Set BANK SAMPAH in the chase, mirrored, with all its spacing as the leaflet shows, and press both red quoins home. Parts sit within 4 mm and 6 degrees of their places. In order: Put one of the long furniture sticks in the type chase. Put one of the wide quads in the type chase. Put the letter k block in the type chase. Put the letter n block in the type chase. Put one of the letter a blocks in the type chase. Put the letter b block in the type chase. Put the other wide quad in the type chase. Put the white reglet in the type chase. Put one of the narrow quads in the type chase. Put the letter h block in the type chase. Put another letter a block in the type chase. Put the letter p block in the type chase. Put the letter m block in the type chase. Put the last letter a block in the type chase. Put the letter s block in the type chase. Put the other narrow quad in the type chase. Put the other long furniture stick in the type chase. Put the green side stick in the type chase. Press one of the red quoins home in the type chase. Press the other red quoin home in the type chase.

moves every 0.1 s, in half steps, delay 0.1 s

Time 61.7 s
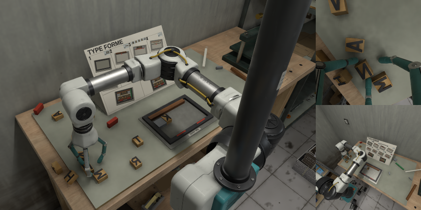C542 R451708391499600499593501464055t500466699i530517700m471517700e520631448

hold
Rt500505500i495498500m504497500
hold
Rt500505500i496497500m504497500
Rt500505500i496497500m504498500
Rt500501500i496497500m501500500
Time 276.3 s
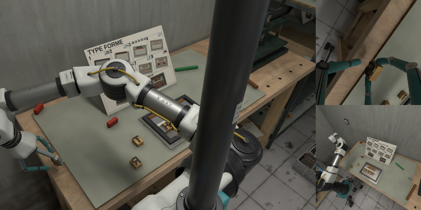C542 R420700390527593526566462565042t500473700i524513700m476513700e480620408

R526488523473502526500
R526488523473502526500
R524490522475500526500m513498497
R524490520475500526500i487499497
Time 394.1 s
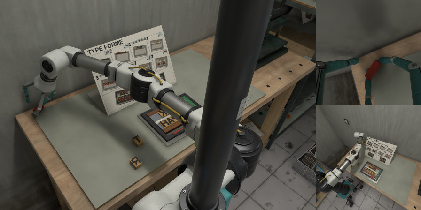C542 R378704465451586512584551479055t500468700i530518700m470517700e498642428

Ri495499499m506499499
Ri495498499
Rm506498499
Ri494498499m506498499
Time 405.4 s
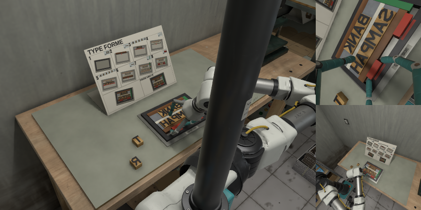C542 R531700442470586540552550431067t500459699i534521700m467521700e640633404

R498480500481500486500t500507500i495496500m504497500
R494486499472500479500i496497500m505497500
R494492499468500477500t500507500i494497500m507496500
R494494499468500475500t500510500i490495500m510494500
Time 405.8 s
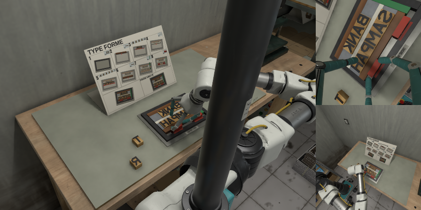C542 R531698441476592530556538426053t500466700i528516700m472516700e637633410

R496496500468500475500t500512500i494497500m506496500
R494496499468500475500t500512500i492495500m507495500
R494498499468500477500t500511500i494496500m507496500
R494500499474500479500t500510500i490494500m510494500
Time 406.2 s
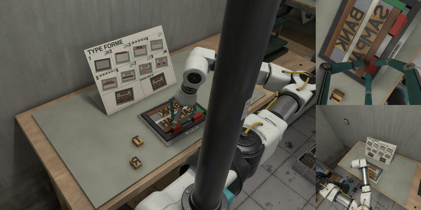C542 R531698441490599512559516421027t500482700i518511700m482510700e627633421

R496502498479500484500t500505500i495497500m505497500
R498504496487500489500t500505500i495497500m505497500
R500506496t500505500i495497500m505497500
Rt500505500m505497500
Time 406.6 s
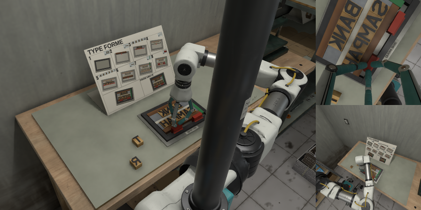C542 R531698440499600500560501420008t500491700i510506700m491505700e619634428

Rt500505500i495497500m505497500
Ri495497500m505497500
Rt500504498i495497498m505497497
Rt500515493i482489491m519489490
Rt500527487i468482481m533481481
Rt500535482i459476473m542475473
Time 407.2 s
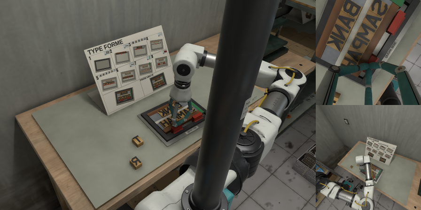C542 R531699440499600500560500420000t500496699i504503699m496503699e619635428

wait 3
R500498498t500532484
R500500498
R500502498
R500504496
R500506496
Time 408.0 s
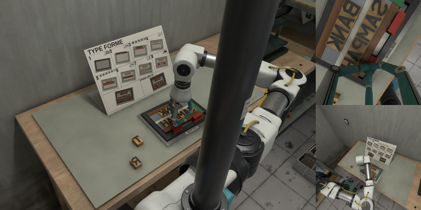C542 R531699440499600500560500420000t500498698i504503699m497504699e619635428

R500506496
R500506496
R500506496
R500506496
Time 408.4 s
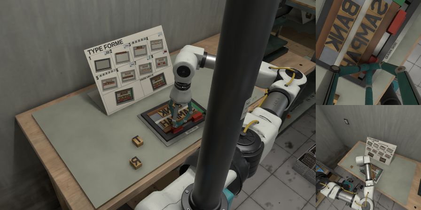C542 R531701440499600500560500420000t500498698i504503699m497504699e619635428

R500508496
R500512498
R500514498
R500516498
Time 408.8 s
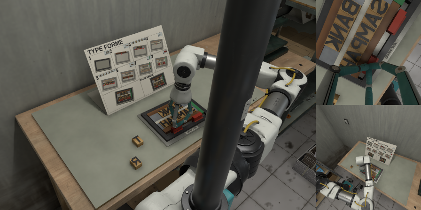C542 R531701440499600500560501420000t500498698i504503699m497504699e619635428

R500518498
hold
hold
hold
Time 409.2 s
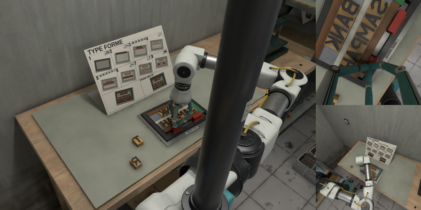C542 R531701440499600500560501420000t500498698i504503699m497503699e619635428

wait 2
R500514500
R500508500
R500498498e504492496
R500488498502500500500i460476475m540475474
R498486498508500505500t500522489i471482483m529481483
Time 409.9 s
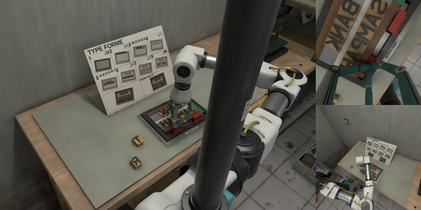C542 R531701440499600500560500420000t500498698i504503699m497503699e619635428

R498484498513500509500t500507497i488492494m512491494
R496488500517500512500t500490501i506503500m493502500
R498490502517500514500t500495501i503501500m496501500
R496492502517500514500t500491501i507504500m493504500
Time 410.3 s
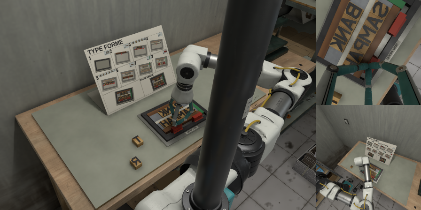C542 R531699441495600507560509421002t500492698i506504699m494504699e622633426

R496494502517500514500t500496501i504502501m496502501
R496494500517500512500t500492500i508504500m493504500
R496496500515500511500t500497500i503502500m497502500
R498496498511500509500t500493500i506504500m494504500
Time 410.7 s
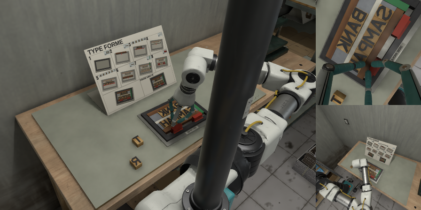C542 R530698442487598516559521422019t500483699i514508699m487508699e626633422

R500496498507500507500t500490500i509506500m491506500
Rt500485500i513508500m487508500
Rt500484500i514508500m485508500
R498498498502500500500t500486500i513507500m486507500
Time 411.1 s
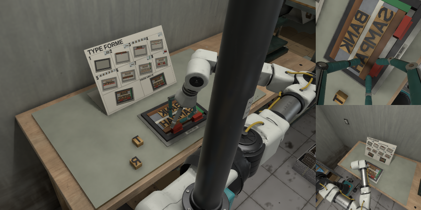C542 R530698443484597520558526423048t500469699i526515699m474515699e629632419

hold
hold
Rt500499500m499501500
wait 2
R498502496
R500506496
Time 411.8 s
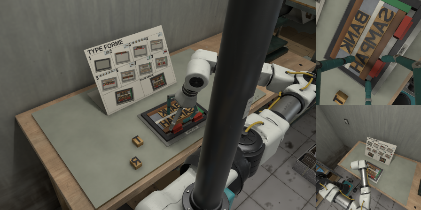C542 R529698443484596521558527423071t500458699i536521699m463521699e629632419

R500512496
R500516496
R500518496
R500516496
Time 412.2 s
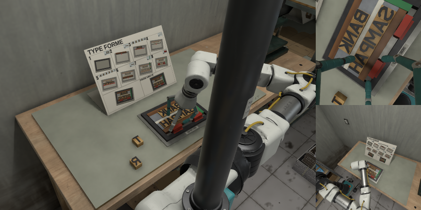C542 R529700443484596521558527423071t500458699i536521699m463521699e629632419

R500512498
R498508498
R498504498
hold
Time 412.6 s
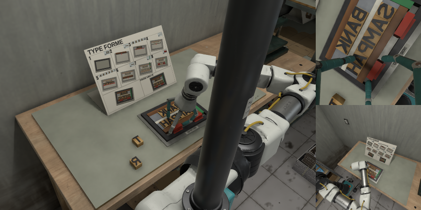C542 R530703443484596521558527423071t500458699i536521699m463521699e629633419

hold
hold
Rt500505500i496498500m504498500
hold
Rt500505500i496498500m504498500
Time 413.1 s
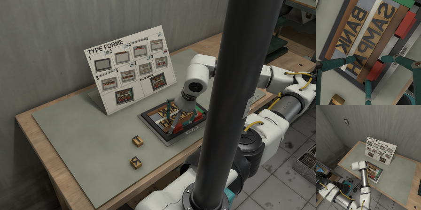C542 R529703443484596521558527423066t500461699i534520699m465520699e629633419

Rt500505500i496498500m504498500
Ri496498500m504498500
Rt500501500i498499500m502499500
Rt500502499i496498499m503498499
Rt500504499i495497499m505497499
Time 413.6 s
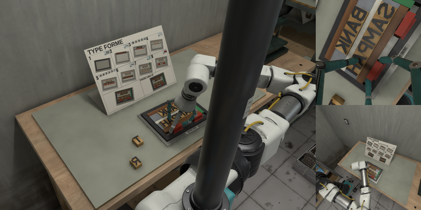C542 R529703443484596521558527423057t500466699i531518699m470518699e629633419

hold
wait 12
R498494498
hold
R498492498
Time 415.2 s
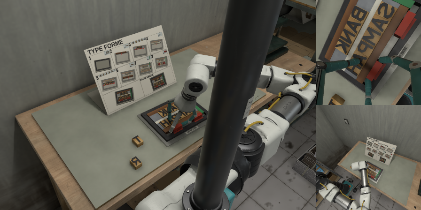C542 R529703443484596521558527423053t500470699i531517699m471517699e629633419

R498492496
R498492496
hold
Rt500497501i497499500m501500500
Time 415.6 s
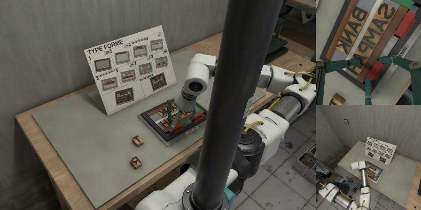C542 R529702443484596521558527423053t500470699i531517699m471516699e629633419

hold
Ri496499500m502500500
Ri495498500
Ri494498500
Rt500493500i500502499m496503500
Rt500490500i504504499m492505500
Ri505504499m492505500
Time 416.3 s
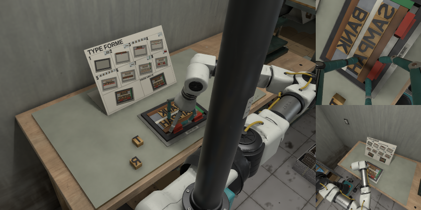C542 R529702443484596521558527423061t500463700i532518700m469518699e629633419

Ri505503500m496502500
Ri502501500
Ri501500500
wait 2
R500490498
R500484498
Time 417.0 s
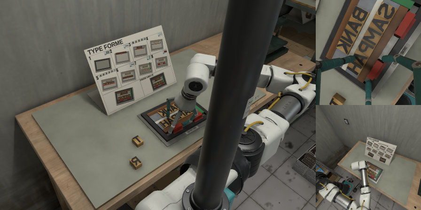C542 R529702443484596521558527423073t500458699i537521699m463521699e629633419

R500478498
R500476498
R500468496e504506496
R500458498t500497500i503501500m498501500
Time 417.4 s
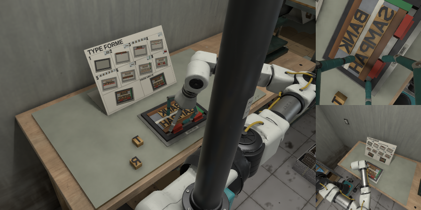C542 R529699443484596521558527423073t500458699i537521699m463521699e629632419

R499444506498500498500t500495500i504502500m497502500
R500430516494500495500t500498500i502501500m498501500
R503428530491500493500t500494500i505503500m495503500
R506432543487500491500t500497500i503502500m497502500
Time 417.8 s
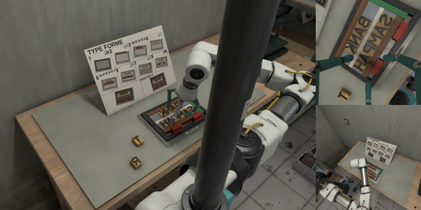C542 R530690444485597520558525423079t500454699i540523699m460523699e628633420

R509438551485500489500t500493500i506504500m493504500e469490529
R509440553483500486500t500498500i502501500m498501500
R509442553483500486500t500494500i506503500m494503500
R507446553485500487500t500497500i503501500m498501500
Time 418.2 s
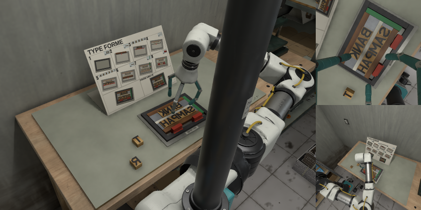C542 R532680453491599510560514421092t500447700i545526699m455526700e622632426

R507450549487500489500t500493500i507504500m494504500e461488528
R506456541489500491500t500498500i502502500m498501500
R505466531493500493500t500494500i506504500m494504500
R504476520495500493500t500490500i509505500m491505500
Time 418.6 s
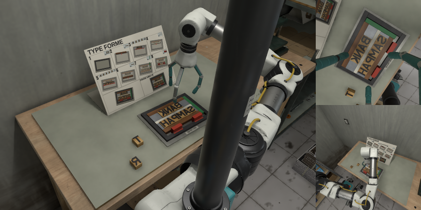C542 R533672460497600502560503420104t500441700i551529699m450529700e615630431

R501484512t500485500i513507500m487508500
Rt500484500i514508500m486508500
R500494498t500484500i514508500m485508500
Rt500489500i510506500m490506500
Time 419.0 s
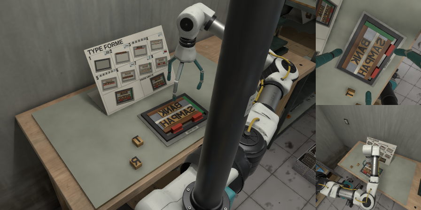C542 R534670463499600500560501420143t500422700i567539700m433539700e611629433

hold
hold
hold
hold
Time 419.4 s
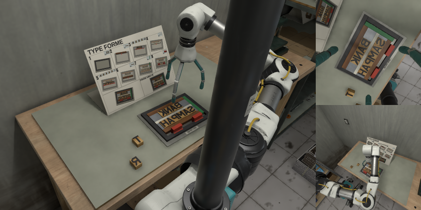C542 R534670463499600500560501420160t500414700i575543700m425543700e611629433

hold
R500498496
hold
hold
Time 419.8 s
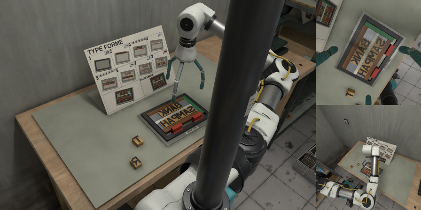C542 R534670463499600500560501420160t500414700i575543700m425543700e611629433

done
